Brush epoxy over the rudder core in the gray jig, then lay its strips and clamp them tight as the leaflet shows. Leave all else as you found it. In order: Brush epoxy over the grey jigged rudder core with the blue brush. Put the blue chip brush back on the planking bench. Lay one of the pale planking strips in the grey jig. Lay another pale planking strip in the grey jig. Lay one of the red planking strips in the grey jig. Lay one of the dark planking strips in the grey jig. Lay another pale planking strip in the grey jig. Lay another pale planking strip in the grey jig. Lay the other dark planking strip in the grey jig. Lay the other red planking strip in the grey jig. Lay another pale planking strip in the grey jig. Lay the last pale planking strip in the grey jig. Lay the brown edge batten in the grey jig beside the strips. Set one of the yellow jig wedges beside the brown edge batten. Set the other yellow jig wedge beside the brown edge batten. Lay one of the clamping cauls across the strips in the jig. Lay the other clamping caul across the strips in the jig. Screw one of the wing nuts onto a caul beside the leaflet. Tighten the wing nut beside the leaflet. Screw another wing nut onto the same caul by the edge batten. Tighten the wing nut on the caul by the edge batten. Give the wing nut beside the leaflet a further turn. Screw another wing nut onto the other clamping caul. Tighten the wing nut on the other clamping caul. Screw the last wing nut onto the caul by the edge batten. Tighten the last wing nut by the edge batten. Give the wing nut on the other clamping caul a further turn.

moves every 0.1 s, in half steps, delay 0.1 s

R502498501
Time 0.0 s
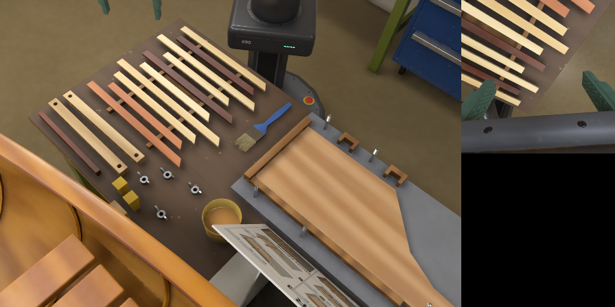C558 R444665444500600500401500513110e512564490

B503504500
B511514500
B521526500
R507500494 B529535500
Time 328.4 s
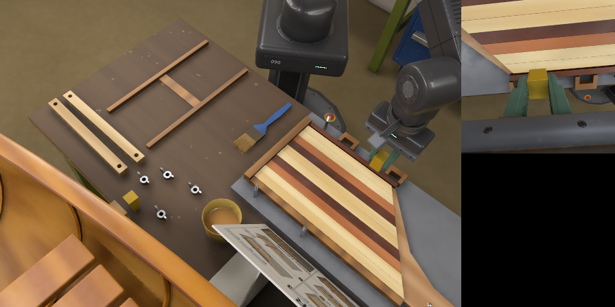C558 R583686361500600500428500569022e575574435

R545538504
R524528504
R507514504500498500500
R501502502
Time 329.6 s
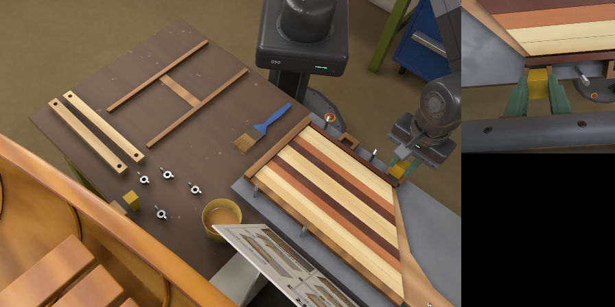C558 R591694361500600500427500569022e579576432

hold
hold
hold
hold
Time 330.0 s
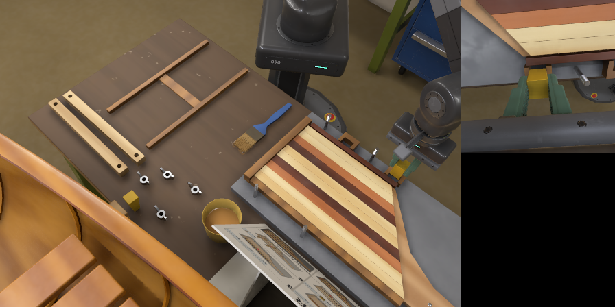C558 R591694361500600500427500569022e579576432

hold
hold
hold
hold
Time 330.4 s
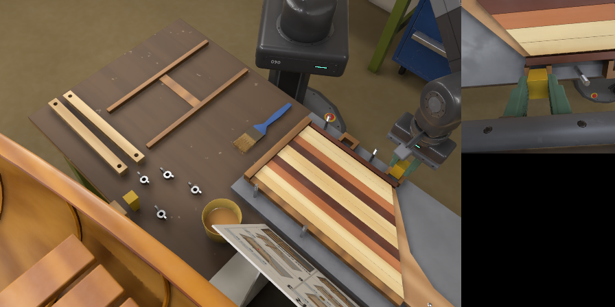C558 R591694361500600500427500569022e579576432

hold
hold
hold
hold
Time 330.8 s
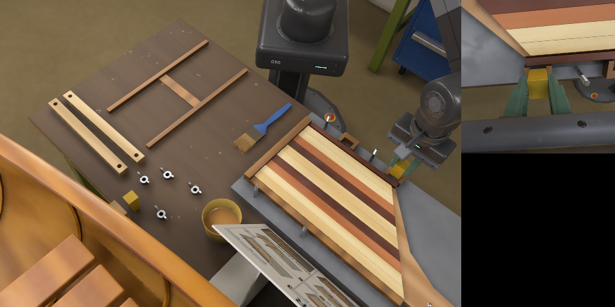C558 R591694361500600500427500569022e579576432

hold
hold
hold
hold
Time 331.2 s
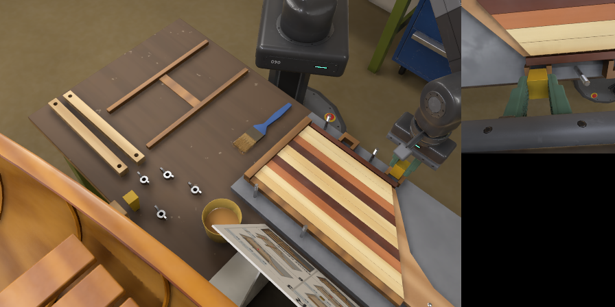C558 R591694361500600500427500569022e579576432

hold
hold
hold
hold
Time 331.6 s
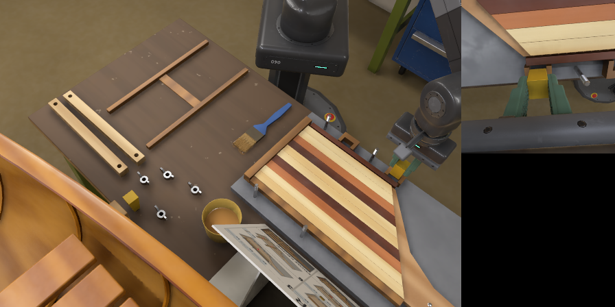C558 R591694361500600500427500569022e579576432

hold
hold
hold
hold
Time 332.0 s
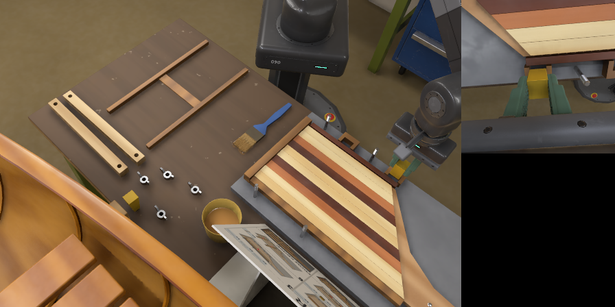C558 R591694361500600500427500569022e579576432

hold
hold
hold
hold
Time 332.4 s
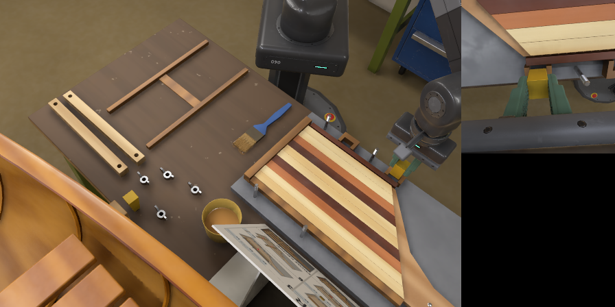C558 R591694361500600500427500569022e579576432

hold
hold
hold
R499504502
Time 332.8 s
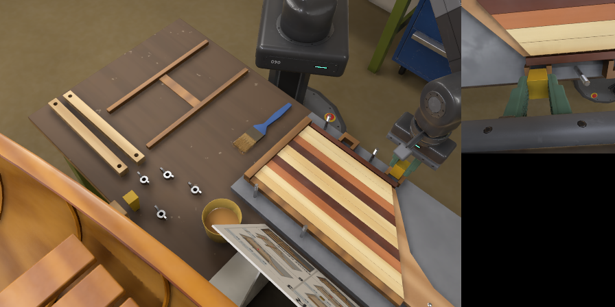C558 R591694361500600500427500569022e579576432

R497510503
R497512503
R499510502
R499512502
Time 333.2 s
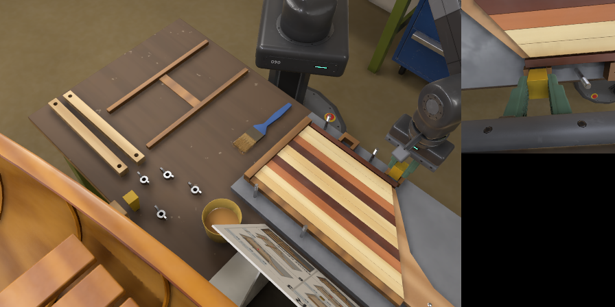C558 R591696362500600500427500569022e579577431

R498514501
R498514501
R498512501
R497512503
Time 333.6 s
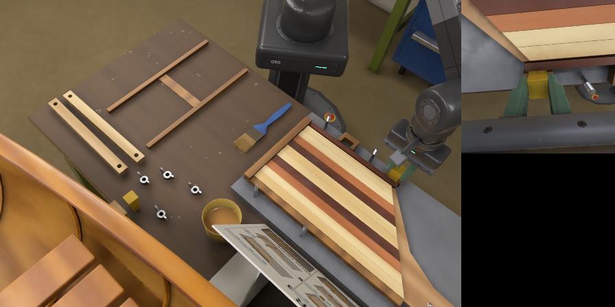C558 R591700361500600500427500569022e580579429

R497512503
R499510502
hold
hold
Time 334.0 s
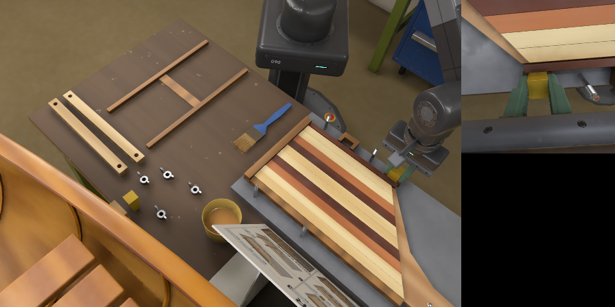C558 R591700361500600500427500569022e580579429

hold
hold
hold
hold
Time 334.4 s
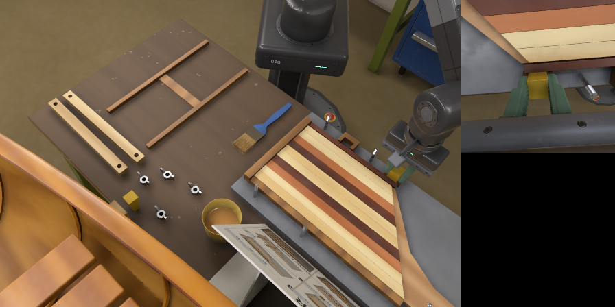C558 R591700361500600500427500569022e580579429

hold
hold
hold
hold
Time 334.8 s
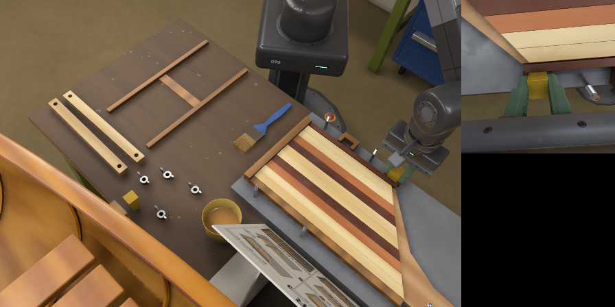C558 R591700361500600500427500569022e580579429

hold
hold
hold
hold
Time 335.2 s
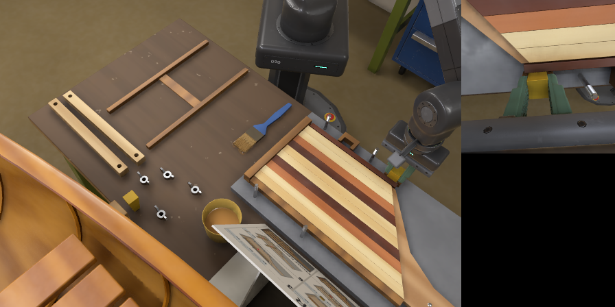C558 R591700361500600500427500569022e580579429

hold
hold
hold
hold
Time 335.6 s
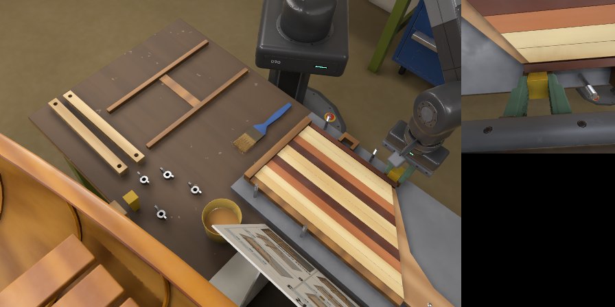C558 R591700361500600500427500569022e580579429

hold
hold
hold
hold
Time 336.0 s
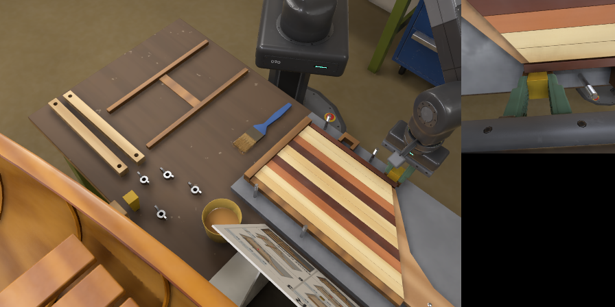C558 R591700361500600500427500569022e580579429

hold
hold
hold
hold
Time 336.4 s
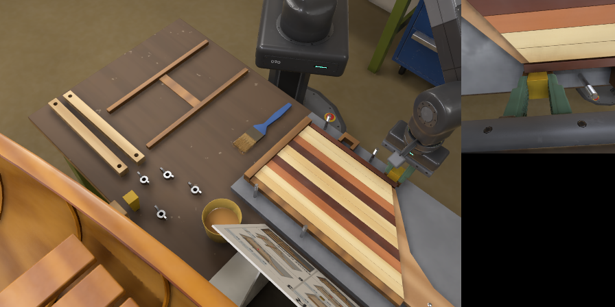C558 R591700361500600500427500569022e580579429

hold
hold
hold
hold
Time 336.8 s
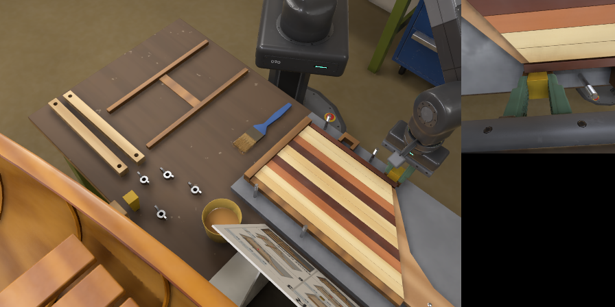C558 R591700361500600500427500569022e580579429

hold
hold
hold
hold
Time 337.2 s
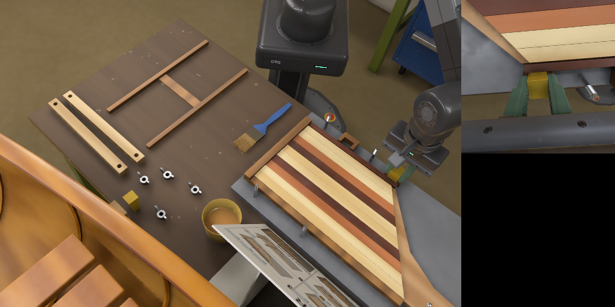C558 R591700361500600500427500569022e580579429

hold
hold
hold
hold
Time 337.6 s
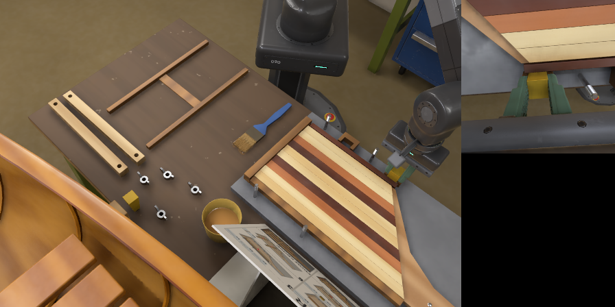C558 R591700361500600500427500569022e580579429

hold
hold
hold
hold
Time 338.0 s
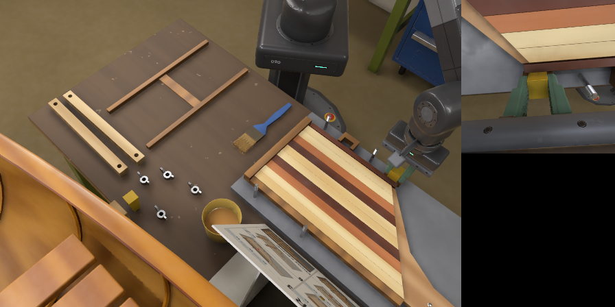C558 R591700361500600500427500569022e580579429

hold
hold
hold
hold
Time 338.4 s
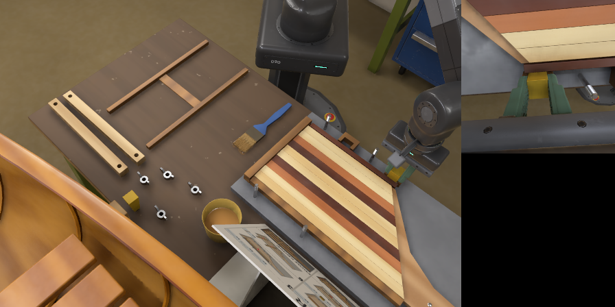C558 R591700361500600500427500569022e580579429

hold
hold
hold
hold
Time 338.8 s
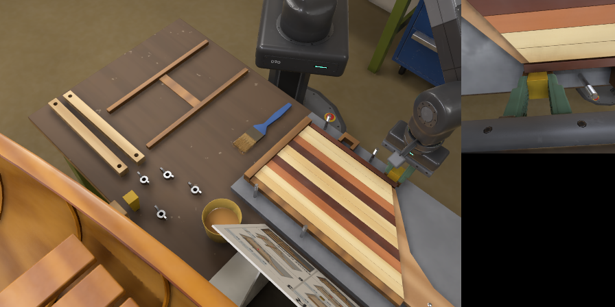C558 R591700361500600500427500569022e580579429

hold
hold
hold
hold
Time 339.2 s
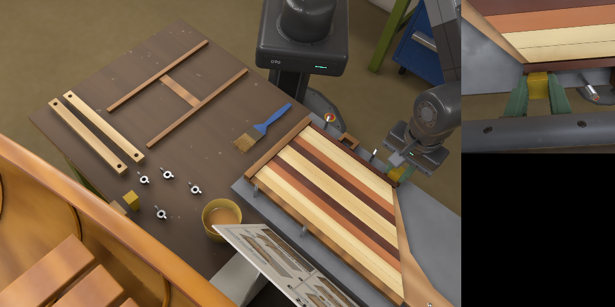C558 R591700361500600500427500569022e580579429

hold
R499506502
R499502502500502500514
R499502502500502500511
